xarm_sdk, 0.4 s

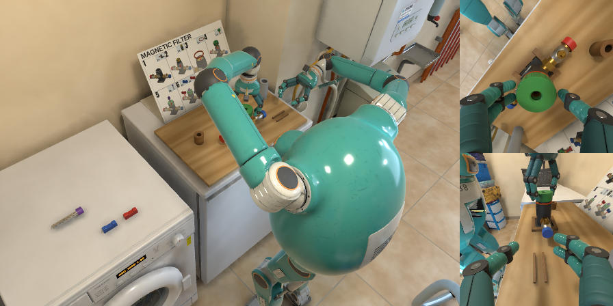R 405 -282 118, 1 94 -34, 100 -1 0, 54, tips 0 -36 146, 12 35 147, -12 35 147. L 440 -74 147, 0 0 -100, 76 65 0, 67, tips 0 44 145, 12 -41 146, -12 -41 147. Base. Camera -291 711 1116, 47 -46 -75, -66 -75 4
right.set_servo_cartesian([404.9, -282.0, 118.3, 179.6, -69.9, 89.5])
right.set_gripper_position(367)
right.move_thumb(0.0, -36.3, 145.7)
right.move_index(11.5, 35.5, 146.7)
right.move_middle(-11.5, 35.0, 146.7)
left.set_servo_cartesian([440.1, -73.6, 147.1, -179.8, 0.0, 130.2])
left.set_gripper_position(451)
left.move_thumb(0.0, 43.5, 145.5)
left.move_index(11.5, -40.5, 146.5)
left.move_middle(-11.5, -40.5, 146.5)
base.move(0.0, 0.0, 0.0)

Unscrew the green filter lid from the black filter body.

right.set_gripper_position(371)
right.move_thumb(0.0, -36.6, 145.7)
right.move_index(11.5, 35.7, 146.7)
right.move_middle(-11.5, 35.8, 146.6)
left.set_servo_cartesian([440.1, -73.8, 146.9, -179.8, 0.0, 78.4])
left.move_thumb(0.0, 42.6, 145.5)
left.move_index(11.5, -41.4, 146.4)
left.move_middle(-11.5, -41.0, 146.5)
base.move(-0.2, -0.1, 0.0)
